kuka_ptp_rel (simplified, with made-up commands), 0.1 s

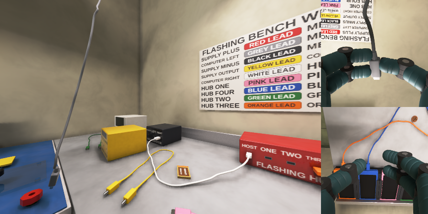R joints 97 124 -55 118 118 -99 -51, 333 -440 232, 0 0 -100, 26 96 0, 22, tips 0 -20 146, 12 19 147, -12 19 146. L joints 130 99 -30 111 -77 89 126, 406 260 572, 86 -35 -38, 38 93 0, 7, tips 0 14 129, 12 -10 130, -12 -11 130. Torso joints 406. Base. Head 22 0. Camera 182 34 187, 93 37 0, 37 -93 0

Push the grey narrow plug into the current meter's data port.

R: GRIP(21.7)
L: PTP_REL {A1 0.58, A2 -2.05, A3 -0.10, A4 -1.99, A5 -1.26, A6 -0.59, A7 -0.89}
L: GRIP(0.0)
